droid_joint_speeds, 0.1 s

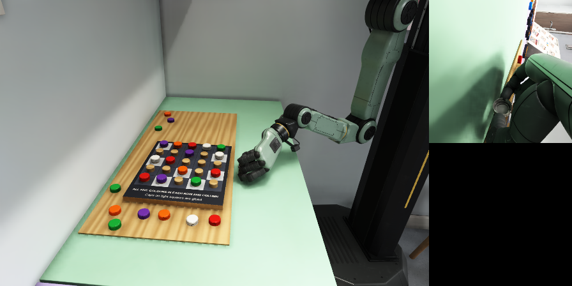R joints -25 -6 121 10 -53 -77, 566 228 11, 81 -13 -57, 16 99 0, 13, tips 22 33 129, 23 78 131, 8 53 80, -13 50 71. Torso joints 539. Base. Camera 673 979 527, -4 -87 -48, -100 4 1

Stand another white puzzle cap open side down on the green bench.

[-0.05, -0.06, 0.06, -0.05, 0.01, 0.05, 0.90, 0.000, 0.000, 0.000, 0.000, 0.000, 0.000, 0.000, 0.000, 0.000, 0.000, 0.000, 0.000, 0.000, 0.000, 0.000, 0.00]
